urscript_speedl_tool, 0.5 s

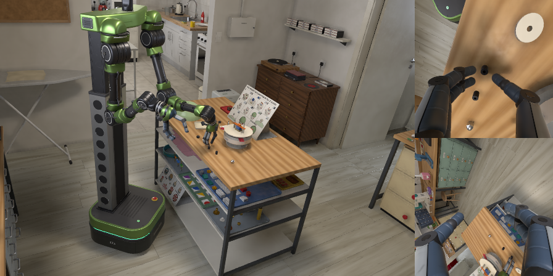R -75 768 1480, 56 78 -29, -75 62 22, 72, tips 0 -45 145, 12 44 147, -12 44 147. L 105 1045 1918, -5 100 -5, 63 7 77, 28, tips 0 23 145, 12 -22 146, -12 -22 146. Base. Camera 1093, 4 47 88, 100 -9 0

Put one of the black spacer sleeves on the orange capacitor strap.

speedl(in_tool([0.000, 0.000, 0.000, 0.00, 0.00, 0.00]), a=5) # right
rq_move(108) # right
set_thumb([0.000, 0.000, 0.000]) # right
set_index([0.000, 0.000, 0.000]) # right
set_middle([0.000, 0.000, 0.000]) # right
speedl(in_tool([-0.001, 0.007, 0.044, 0.01, -0.02, 0.00]), a=5) # left
rq_move(197) # left
set_thumb([0.000, 0.000, 0.000]) # left
set_index([0.000, 0.000, 0.000]) # left
set_middle([0.000, 0.000, 0.000]) # left
set_base([0.000, 0.000, 0.000])
